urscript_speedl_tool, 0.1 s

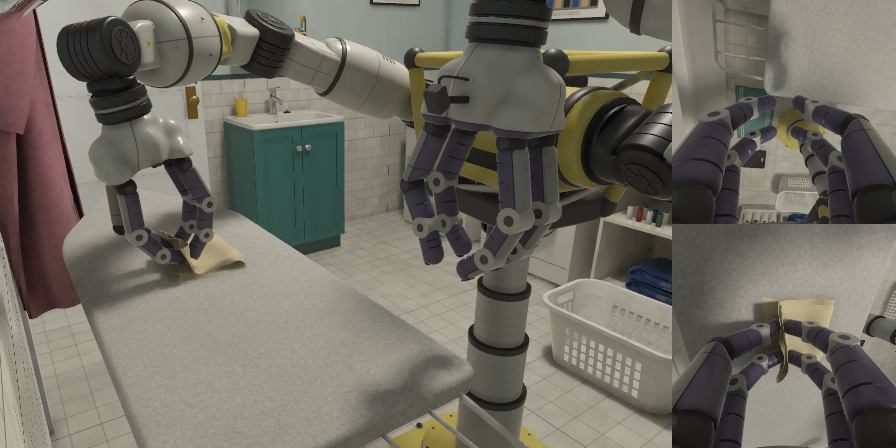R -279 335 837, 19 97 15, 76 -24 60, 0, tips 29 -14 233, 29 11 233, -29 13 233, -29 -11 232. L 157 240 580, -10 100 -1, -65 -5 76, 24, tips 29 25 235, 29 -25 234, -29 -25 234, -29 25 234. Camera 1253, 0 33 94, 100 1 0

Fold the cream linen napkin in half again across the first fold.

speedl(in_tool([0.000, 0.000, 0.000, 0.00, 0.00, 0.00]), a=5) # right
rq_move(255) # right
set_thumb([0.000, 0.000, 0.000]) # right
set_index([0.000, 0.000, 0.000]) # right
set_middle([0.000, 0.000, 0.000]) # right
set_ring([0.000, 0.000, 0.000]) # right
speedl(in_tool([0.000, 0.000, 0.000, 0.00, 0.00, 0.00]), a=5) # left
rq_move(225) # left
set_thumb([0.000, 0.000, 0.000]) # left
set_index([0.000, 0.000, 0.000]) # left
set_middle([0.000, 0.000, 0.000]) # left
set_ring([0.000, 0.000, 0.000]) # left
